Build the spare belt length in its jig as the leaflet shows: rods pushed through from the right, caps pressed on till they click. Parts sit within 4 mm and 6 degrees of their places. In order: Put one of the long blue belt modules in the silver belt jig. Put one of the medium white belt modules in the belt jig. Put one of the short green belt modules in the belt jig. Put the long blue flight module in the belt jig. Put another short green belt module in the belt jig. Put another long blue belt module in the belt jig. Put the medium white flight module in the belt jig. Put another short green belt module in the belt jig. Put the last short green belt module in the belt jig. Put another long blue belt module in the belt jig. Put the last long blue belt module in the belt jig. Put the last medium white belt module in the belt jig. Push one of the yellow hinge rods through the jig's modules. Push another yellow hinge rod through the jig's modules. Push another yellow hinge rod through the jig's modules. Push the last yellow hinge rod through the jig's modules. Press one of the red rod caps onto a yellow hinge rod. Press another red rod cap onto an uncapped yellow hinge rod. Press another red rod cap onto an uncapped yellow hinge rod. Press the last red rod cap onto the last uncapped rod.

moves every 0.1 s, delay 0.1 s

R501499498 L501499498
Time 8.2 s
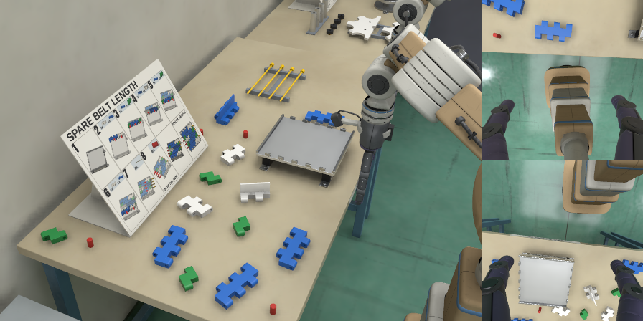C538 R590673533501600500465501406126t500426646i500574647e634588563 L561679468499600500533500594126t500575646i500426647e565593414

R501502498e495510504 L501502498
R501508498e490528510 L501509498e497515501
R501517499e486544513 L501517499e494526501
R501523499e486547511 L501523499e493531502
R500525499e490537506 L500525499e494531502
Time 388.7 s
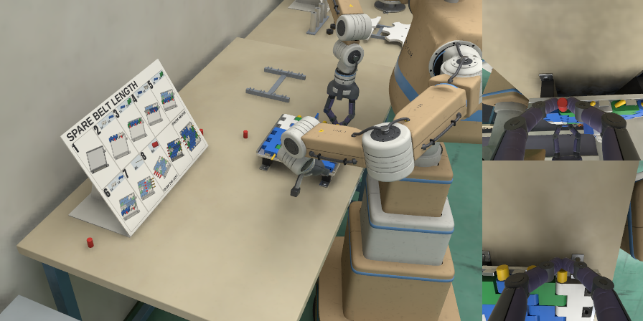C538 R571727588499600500590501457000t500492646i500504647e566635637 L545727531530571564409500542007t500512645i500489646e568656458

hold
L501499500
hold
L501499499
L500498498
L499498496
L499498495
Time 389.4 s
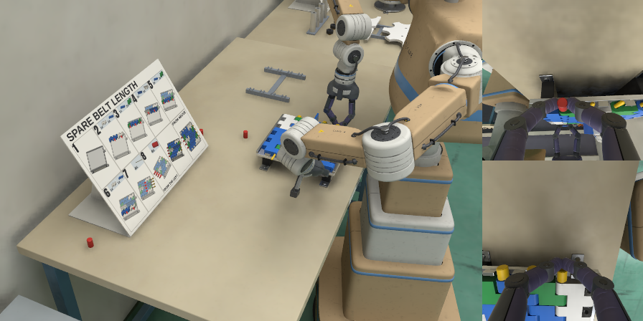C538 R571727588499600500590500457000t500492646i500504647e566635637 L544727530530571564409500542007t500512645i500489646e569656458

L499499495
L498499495
L498498496
L499498496
L500498497
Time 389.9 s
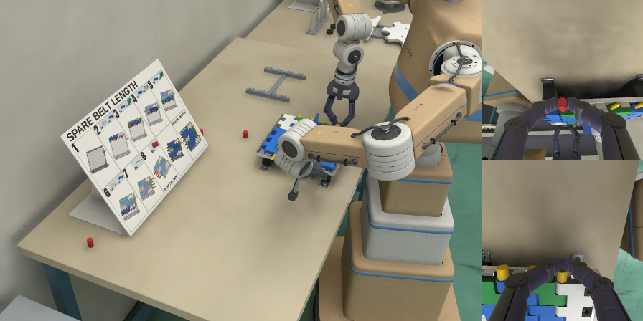C538 R571727588499600500590501457000t500492646i500504647e566635637 L543727527530571564409500542007t500512645i500489646e569655457

hold
L501499500
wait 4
L502498502
L502497503
L502498504
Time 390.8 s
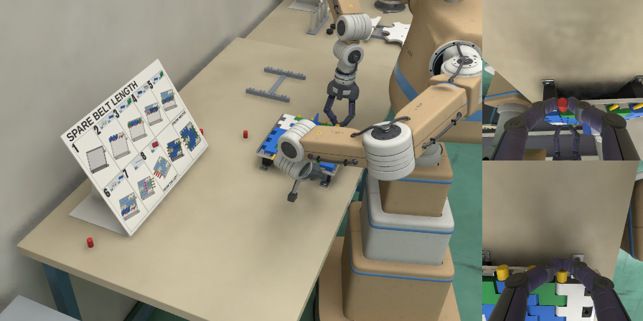C538 R571727588499600500590501457000t500492646i500504647e566635637 L542727526530571564409500542007t500512645i500489646e569655457

L502498504
L502499504
L503499504
L503499504
L503498505
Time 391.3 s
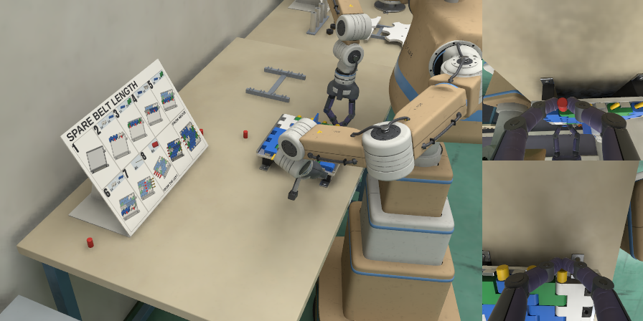C538 R571727588499600500590500457000t500492646i500504647e566635637 L543727528530571564409500542007t500512645i500489646e568655458

L504498506
L504498506
L503499505
L502499504
L502499503
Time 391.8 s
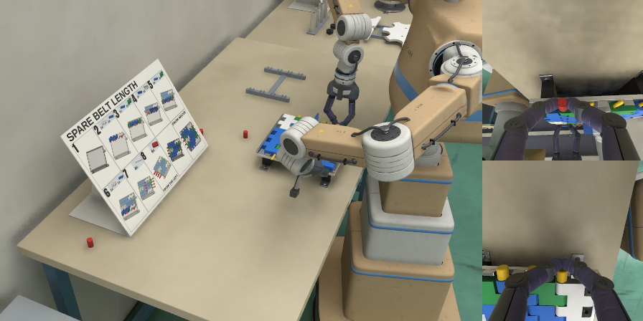C538 R571727588499600500590501457000t500492646i500504647e566635637 L544727530530571564409500542007t500512645i500489646e568656458

L503499503
hold
L502498502
hold
L502498503
